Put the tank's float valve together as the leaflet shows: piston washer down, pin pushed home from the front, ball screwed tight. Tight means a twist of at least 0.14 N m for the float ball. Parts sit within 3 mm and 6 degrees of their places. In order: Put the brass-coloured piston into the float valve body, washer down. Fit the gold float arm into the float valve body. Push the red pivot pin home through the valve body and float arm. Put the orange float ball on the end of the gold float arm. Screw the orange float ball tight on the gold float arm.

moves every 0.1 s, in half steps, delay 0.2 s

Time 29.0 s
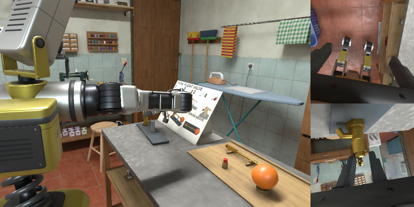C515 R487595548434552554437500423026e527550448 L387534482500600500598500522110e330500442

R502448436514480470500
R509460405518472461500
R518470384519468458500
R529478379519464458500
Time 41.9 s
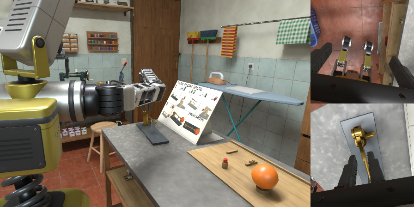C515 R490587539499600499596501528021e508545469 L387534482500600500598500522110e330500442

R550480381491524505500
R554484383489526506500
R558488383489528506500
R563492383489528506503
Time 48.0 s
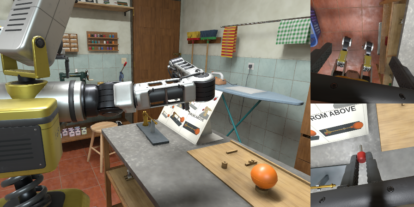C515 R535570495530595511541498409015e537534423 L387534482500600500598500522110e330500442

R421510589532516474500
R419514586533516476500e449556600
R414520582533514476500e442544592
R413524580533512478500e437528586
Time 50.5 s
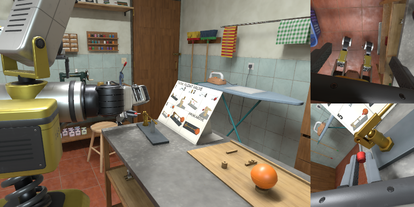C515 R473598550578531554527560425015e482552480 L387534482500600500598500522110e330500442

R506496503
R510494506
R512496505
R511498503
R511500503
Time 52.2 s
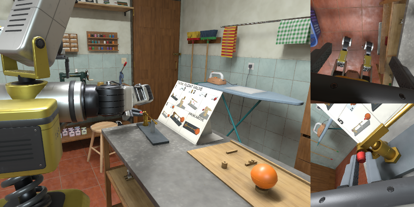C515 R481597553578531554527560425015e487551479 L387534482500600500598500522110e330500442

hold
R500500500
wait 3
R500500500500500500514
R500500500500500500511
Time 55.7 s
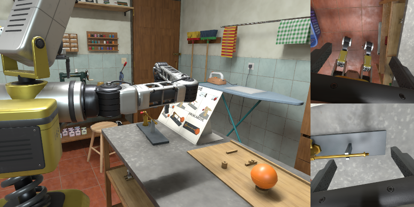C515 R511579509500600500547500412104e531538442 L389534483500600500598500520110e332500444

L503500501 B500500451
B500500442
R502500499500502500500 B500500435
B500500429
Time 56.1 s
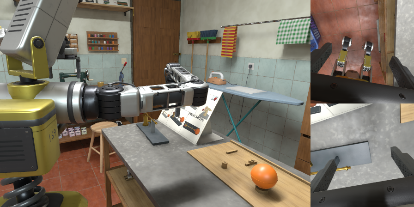C515 R525579497500600500537500407104e536538430 L401534485500600500600500508110e338500452

B500500425
B500500421
B500500419
L501500498 B500500419
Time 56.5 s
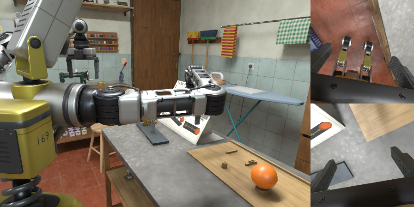C515 R546579470500600500515500401104e543538403 L423534485500600500599500487110e354500466

B500500420
B500500423
B500500428
B500500434
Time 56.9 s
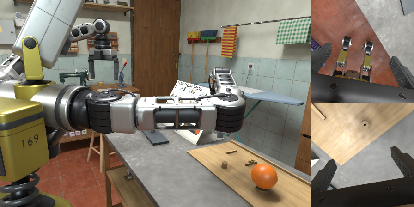C515 R564579432500600500488500401104e542538364 L449534478500600500592500461110e380500479

B500500441
B500500449
L499500502 B500500458
R499500502 B500500468
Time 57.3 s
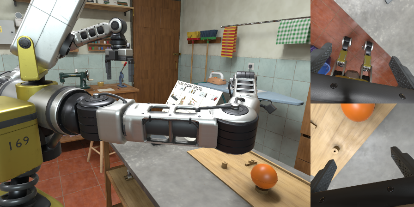C515 R570579404500600500471500404104e537538341 L466534470500600500584500445110e398500483

L498500501 B500500478
L498500501 B500500489
R499500504500498500500 L498500502
hold
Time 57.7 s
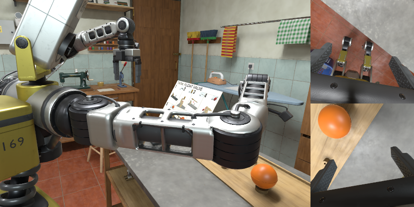C515 R571579393500600500464500407104e533538333 L471534466500600500579500439110e405500484

hold
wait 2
E512501
E537505
E565509
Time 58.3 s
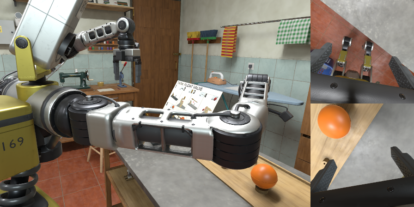C515 R571579393500600500465500406104e534538333 L471534467500600500579500439110e404500485

E581512
E575511
E550507
hold
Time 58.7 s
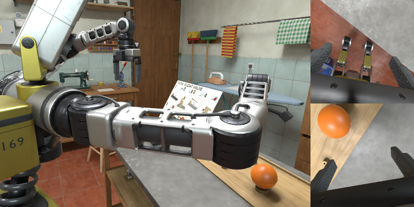C515 R571579393500600500465500406104e534538333 L471534467500600500579500439110e404500485

hold
hold
hold
hold
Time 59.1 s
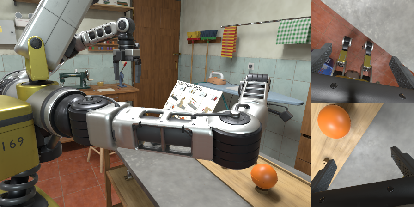C515 R571579393500600500465500406104e534538333 L471534467500600500579500439110e404500485

hold
R528494509
R559490520
R581494531
R585504531
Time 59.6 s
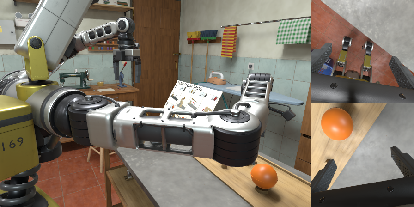C515 R577578395500600500465500406104e535537338 L471534466500600500579500439110e404500485

R568526524
R544542513
R521534505
hold
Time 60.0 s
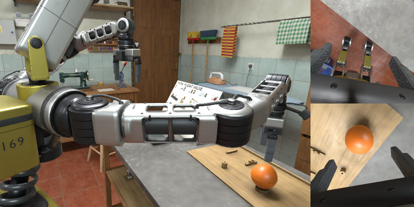C515 R590581400499600500465499406104e538537351 L471534467500600500579500439110e404500485

hold
hold
hold
hold
hold
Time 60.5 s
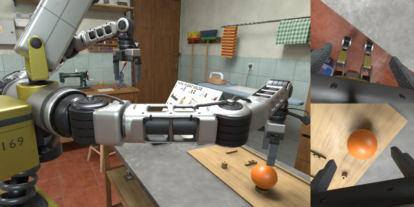C515 R592584401500600500465500406104e538538353 L471534467500600500579500439110e404500485

R502498501
hold
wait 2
R498528499
R498556499
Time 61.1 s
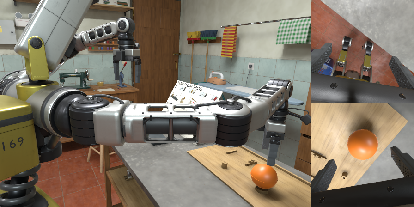C515 R592584401500600500465500406104e538538353 L471534467500600500579500439110e404500485

R497576498
R497578501
R497574501
R502564501
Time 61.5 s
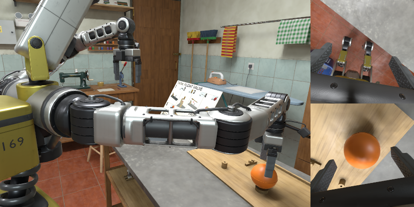C515 R591596400500600500465500406104e538541352 L471534467500600500579500439110e404500485

R502546501
R500530500
R500514500
hold
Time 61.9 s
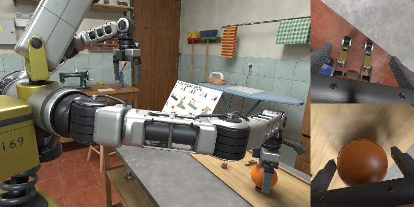C515 R592608401500600500465500406104e538546353 L471534467500600500579500439110e404500485

R500500500
R500500500500500500484
hold
hold
hold
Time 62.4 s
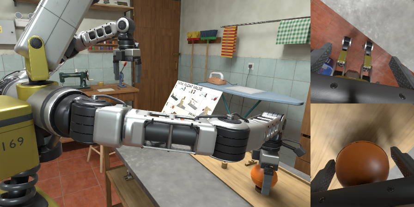C515 R592609401500600500465500406088e538547353 L471534467500600500579500439110e404500485

R500500500500500500485
hold
hold
hold
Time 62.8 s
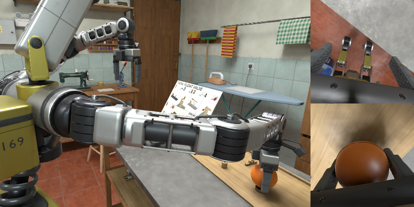C515 R592609401500600500465500406079e538547353 L471534467500600500579500439110e404500485

R500500500500500500492
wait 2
R500474500502498501500 L498526535504508491462
R498450503506492502500 L496552570509516480460
R480446523517476504500 L492568594510518475460
R458458544527460506500 L493570599512518475460
R445470559533452505500 L495576603514520476500
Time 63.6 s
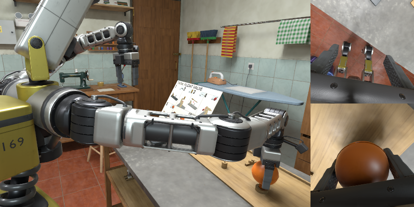C515 R591603401499600503469503405079e538545350 L470541476510599504575495433062e396507492

R435476567535448505500 L493580606514520476481e430558535
R434482569538448501500 L493580606516518477500e433556527
R435486567540450498500 L497578604517518475486e438558521
R435490564542452495500 L501578602518518476500
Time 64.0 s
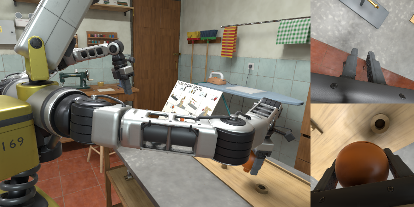C515 R579597414490596525504525403079e537545345 L469558498528595511563490423014e381520500

R436490565542454492500 L501578605518518476500
R437490564543456490500e496504485 L501576605518516476500
R438490562543456486500 L503576606520516477500
R438492559546458483500 L506574605519514479500
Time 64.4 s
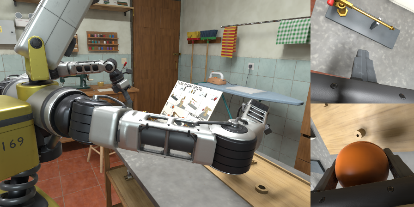C515 R567594426483588545534548419079e536547341 L469572518544588517551491415000e373529502

R437494561546462483500 L508572602518512481500
R440494561545464480500 L518568587517512482500
R441490559547466477500 L526558566516510484500
R441492559548468475500 L520534538510504490500
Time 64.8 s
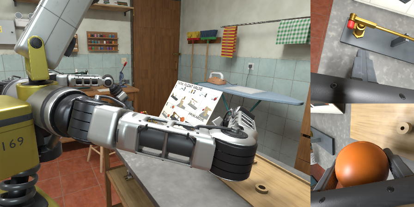C515 R553593439475572565560564453079e535549339 L469589540558578522541496409000e370541502

R441496559550470473500
R438498562550474469500 L504498501501500498500
R437498564550478469500 Le500494500
R436498565551480467500
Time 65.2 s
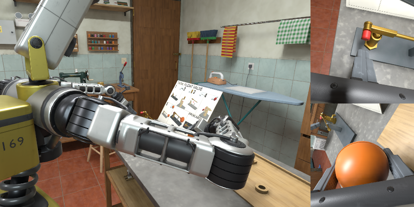C515 R539591454468548581581559497079e534557341 L473597549565572525536500407000e373548502

R433500566551482467500
R433504566552486465500
R437508564551490464500
R449518555548494465500
